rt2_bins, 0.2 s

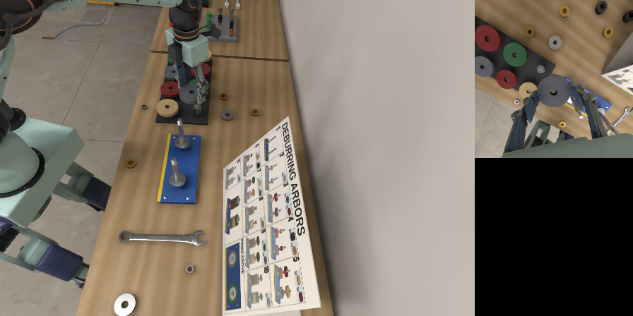R 371 369 181, 1 1 -100, 86 -50 1, 72. Base. Camera 600 -221 758, -6 56 -83, 97 23 9

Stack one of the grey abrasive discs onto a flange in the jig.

0 132 95 140 128 128 128 137 128 128 128
